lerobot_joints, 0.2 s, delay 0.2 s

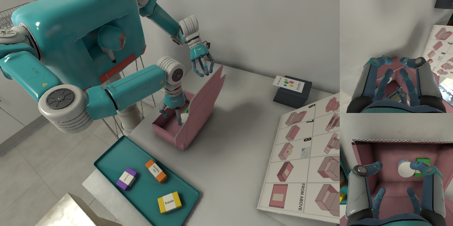R joints 75 23 -73 84 78 -84 29, 451 -26 104, 0 4 -100, 70 71 3, 78, tips 0 -46 123, 46 0 123, 0 46 123, -46 0 124. L joints 19 36 -19 130 33 -92 -92, 444 228 135, 55 -20 -81, 65 72 26, 26, tips 0 20 123, 20 0 123, 0 -20 123, -20 0 123. Torso joints 498. Base. Camera 720 -349 605, -45 47 -76, 80 59 -11
{"right_j1.pos": 75.4, "right_j2.pos": 23.3, "right_j3.pos": -73.1, "right_j4.pos": 84.5, "right_j5.pos": 77.9, "right_j6.pos": -84.3, "right_j7.pos": 29.1, "right_grip.pos": 62, "right_thumb_x.pos": 0.0, "right_thumb_y.pos": -45.8, "right_thumb_z.pos": 123.0, "right_index_x.pos": 45.8, "right_index_y.pos": 0.0, "right_index_z.pos": 123.2, "right_middle_x.pos": 0.0, "right_middle_y.pos": 45.8, "right_middle_z.pos": 122.9, "right_ring_x.pos": -45.8, "right_ring_y.pos": 0.0, "right_ring_z.pos": 123.6, "left_j1.pos": 19.1, "left_j2.pos": 35.8, "left_j3.pos": -19.2, "left_j4.pos": 129.5, "left_j5.pos": 32.9, "left_j6.pos": -92.1, "left_j7.pos": -91.7, "left_grip.pos": 21, "left_thumb_x.pos": 0.0, "left_thumb_y.pos": 19.7, "left_thumb_z.pos": 122.9, "left_index_x.pos": 19.7, "left_index_y.pos": 0.0, "left_index_z.pos": 123.0, "left_middle_x.pos": 0.0, "left_middle_y.pos": -19.8, "left_middle_z.pos": 123.1, "left_ring_x.pos": -19.7, "left_ring_y.pos": 0.0, "left_ring_z.pos": 123.0, "t1.pos": 498.5, "forward.pos": 0.0, "left.pos": 0.0, "turn_left.pos": 0.0}

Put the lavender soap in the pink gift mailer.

{"right_j1.pos": 71.6, "right_j2.pos": 35.1, "right_j3.pos": -72.1, "right_j4.pos": 94.9, "right_j5.pos": 78.3, "right_j6.pos": -84.7, "right_j7.pos": 26.0, "right_grip.pos": 63, "right_thumb_x.pos": 0.0, "right_thumb_y.pos": -46.2, "right_thumb_z.pos": 123.0, "right_index_x.pos": 46.1, "right_index_y.pos": 0.0, "right_index_z.pos": 123.2, "right_middle_x.pos": 0.0, "right_middle_y.pos": 46.1, "right_middle_z.pos": 123.0, "right_ring_x.pos": -46.8, "right_ring_y.pos": 0.0, "right_ring_z.pos": 123.6, "left_j1.pos": 19.0, "left_j2.pos": 35.8, "left_j3.pos": -19.2, "left_j4.pos": 129.5, "left_j5.pos": 32.8, "left_j6.pos": -92.0, "left_j7.pos": -91.7, "left_grip.pos": 21, "left_thumb_x.pos": 0.0, "left_thumb_y.pos": 19.4, "left_thumb_z.pos": 122.9, "left_index_x.pos": 19.8, "left_index_y.pos": 0.0, "left_index_z.pos": 123.0, "left_middle_x.pos": 0.0, "left_middle_y.pos": -19.9, "left_middle_z.pos": 123.1, "left_ring_x.pos": -19.8, "left_ring_y.pos": 0.0, "left_ring_z.pos": 122.9, "t1.pos": 498.5, "forward.pos": 0.0, "left.pos": 0.0, "turn_left.pos": 0.0}
